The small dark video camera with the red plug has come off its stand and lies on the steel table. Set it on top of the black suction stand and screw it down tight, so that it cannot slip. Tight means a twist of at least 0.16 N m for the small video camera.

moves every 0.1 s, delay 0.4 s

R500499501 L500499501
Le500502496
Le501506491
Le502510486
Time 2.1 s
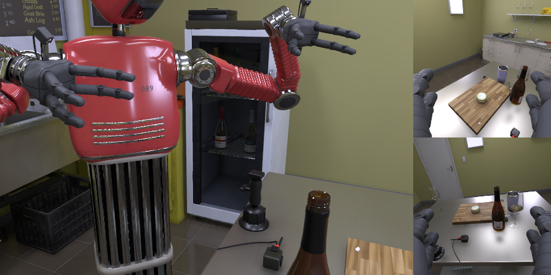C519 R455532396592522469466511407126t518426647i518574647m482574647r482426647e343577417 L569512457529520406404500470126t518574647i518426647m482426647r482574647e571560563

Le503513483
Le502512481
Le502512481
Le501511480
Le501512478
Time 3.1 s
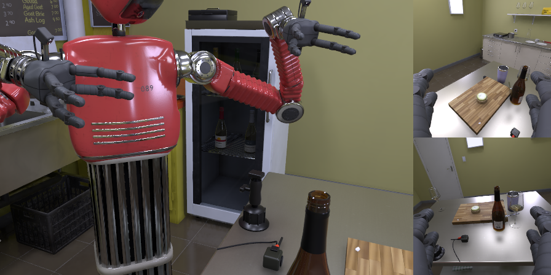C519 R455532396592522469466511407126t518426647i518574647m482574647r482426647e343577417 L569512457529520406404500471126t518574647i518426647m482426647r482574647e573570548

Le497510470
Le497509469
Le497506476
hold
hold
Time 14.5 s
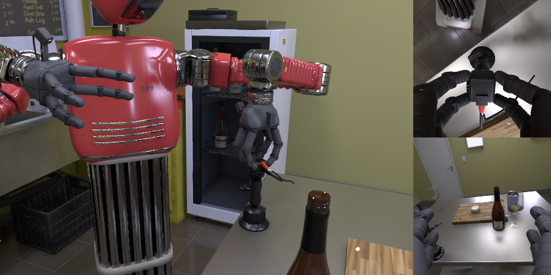C519 R455532396592522469466511407126t518426647i518574647m482574647r482426647e343577417 L532583451500600500595501531029t518522645i518477645m482477645r482522645e581540514

L500500500500520500500i500499500m500499500r500500499
Lt500500499r500500499
Lt500500499i500500499m500500499
Lt500504500i500497500m500497500r500503500
L500499501t500510501i500491500m500490500r500510500
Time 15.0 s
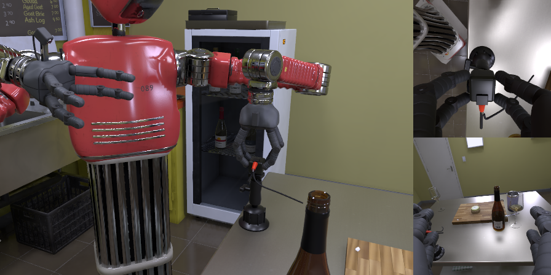C519 R455532396592522469466511407126t518426647i518574647m482574647r482426647e343577417 L532582451500600500591500459033t518525646i518475646m482475646r482525646e581540514

Li500490501m500490501r500511501
L500498501i500493501r500507501
Lm500497501
L500494500500493500500
L500486500500480500500
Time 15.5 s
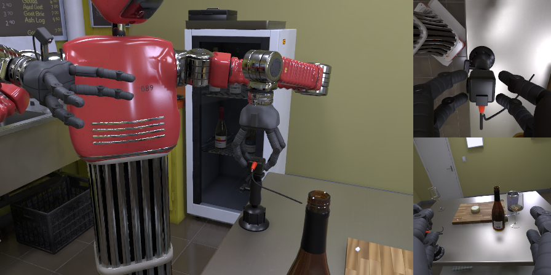C519 R455532396592522469466511407126t518426647i518574647m482574647r482426647e343576417 L532583451500600500591500458049t518533646i518468646m482468646r482533646e581541514

L500480500500465500500
L499480501500452500500e500489497
L499484501500445500500e501484500
L499490501500443500500e502478504
L500494500500442500500e501478504
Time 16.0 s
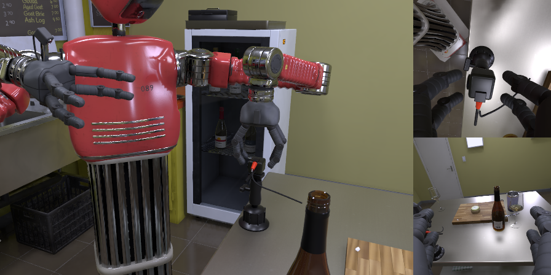C519 R455532396592522469466511407126t518426647i518574647m482574647r482426647e343576417 L532579450500600500599500484054t518535646i518465647m482465647r482535647e581539513

Re499498501 L500497500500441500500e500482505
L500498501500442501500
L500499501500442501500
L500498500500442500500
L500499501500441500500e499496501
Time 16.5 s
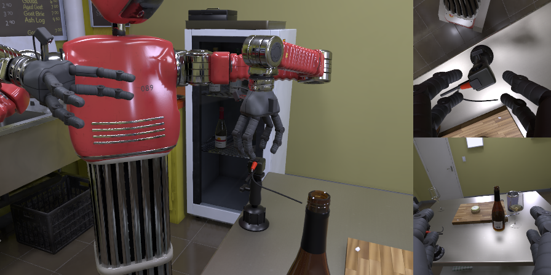C519 R455532396592522469466511407126t518426647i518574647m482574647r482426647e343576417 L532574450501600500568500574054t518535646i518465647m482465647r482535647e581530514

L499500501500442500500
L500504501499442500500
L500508501500442500500i500501500m500501500r500499500
L500512501500447500500t500496501i500505500m500505500r500495500
L499514501500455500500t500493501i500508500m500508500r500492500e499502500
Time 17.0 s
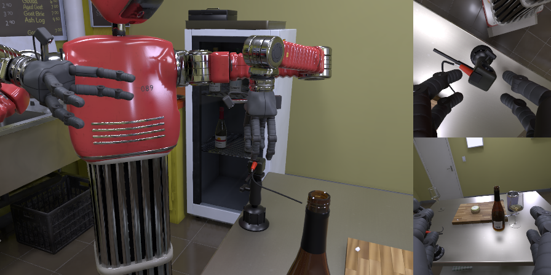C519 R455532396592522469466511407126t518426647i518574647m482574647r482426647e343577417 L532575450500600500472500596054t518535646i518465647m482465647r482535647e581528515

L499512501500470500500t500490501i500511500m500511500r500490500e500501501
L500508501500487500500t500498499i500503499m500503499r500495499
Lt500487496i500519494m500519494r500481494
L500501500t500497500i500502500m500503500r500498500
L499500500499512500500t500501501
